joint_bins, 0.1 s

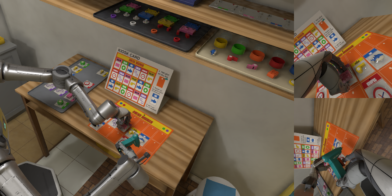R joints 22 65 -3 93 120 -80 86, 593 -369 130, -11 99 2, 48 7 -88, 42, tips 14 26 137, 29 105 137, 5 63 129, -14 65 127. L joints 87 1 -79 67 49 -94 108, 687 -184 45, -1 1 -100, -91 -41 0, 42, tips 14 -21 134, 26 -79 135, 7 -79 135, -11 -47 60. Torso joints 612. Base. Camera 282 -952 1063, 43 60 -68, 86 -51 9

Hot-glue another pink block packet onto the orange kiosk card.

128 128 128 128 128 128 128 68 128 128 128 128 128 128 128 128 128 128 128 128 128 128 128 128 128 128 128 66 128 128 128 128 128 128 128 128 128 128 128 128 128 128 128 128
